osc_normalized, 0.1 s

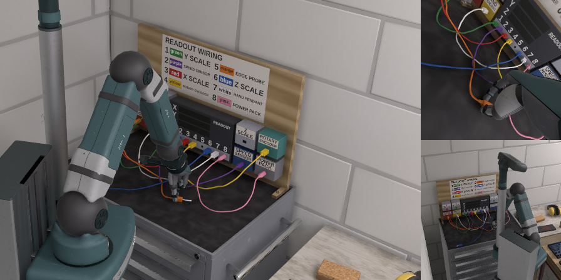R 201 469 14, -1 -12 -99, 27 96 -12, 1, tips 15 30 125, 22 53 124, 5 40 64. Base. Camera 471 -1155 1118, -10 87 -48, 99 15 6

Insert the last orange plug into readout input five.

[-0.008, 0.004, 0.006, -0.003, -0.039, 0.056, 1.00, 0.000, 0.000, 0.000, 0.000, 0.000, 0.000, 0.000, 0.000, 0.000, 0.000, 0.000, 0.000]
